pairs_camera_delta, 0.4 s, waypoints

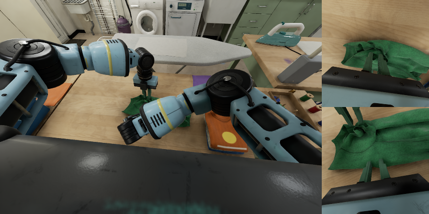R -75 62 568, 12 -9 99, 98 17 -11, 21. L -76 -63 598, -2 65 76, 98 16 -11, 16. Base. Head 6 57. Camera 1331, 0 -54 -84

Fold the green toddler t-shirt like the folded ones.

R: position x=+3 y=-10 z=-23 rotation rx=-3.2 ry=-0.7 rz=+0.4 grip=+23 | L: position x=+14 y=-4 z=-10 rotation rx=+3.1 ry=+13.9 rz=+18.9 grip=+28 | base forward=+0 left=+0 turn_left=+0.0
